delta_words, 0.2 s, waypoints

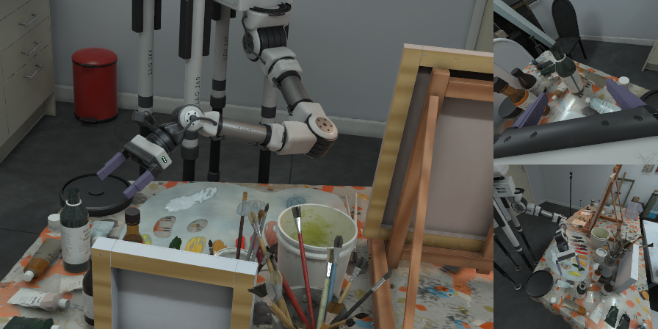R -233 783 1318, -65 48 -58, -62 10 78, 110. Camera 1697, 4 48 88, 100 -8 0

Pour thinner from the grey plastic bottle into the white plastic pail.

R left 3 down 22 near 21 tipaway 1 ccw 2 tipleft 5
